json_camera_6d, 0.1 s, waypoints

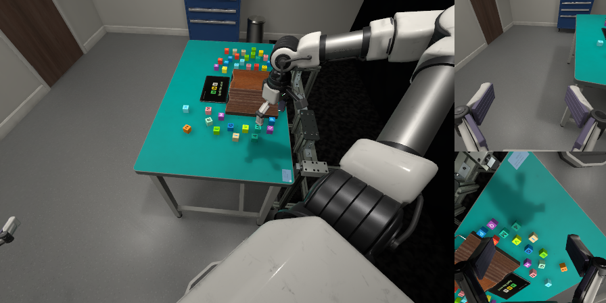R 148 -119 682, 0 58 81, -77 52 -37, 96. L -560 169 466, -23 -58 78, 97 -11 21, 96. Camera 753, 0 -58 -81
{"right": {"position": [0.148, -0.119, 0.682], "rotation": [0.636, 0.627, -0.450, -0.772, 0.516, -0.372], "gripper": 0.096}, "left": {"position": [-0.560, 0.169, 0.466], "rotation": [0.036, -0.805, -0.592, 0.973, -0.108, 0.206], "gripper": 0.096}}

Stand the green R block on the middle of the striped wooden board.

{"right": {"position": [0.148, -0.119, 0.682], "rotation": [0.636, 0.627, -0.450, -0.772, 0.516, -0.372], "gripper": 0.087}, "left": {"position": [-0.560, 0.169, 0.466], "rotation": [0.036, -0.805, -0.592, 0.973, -0.108, 0.206], "gripper": 0.096}}
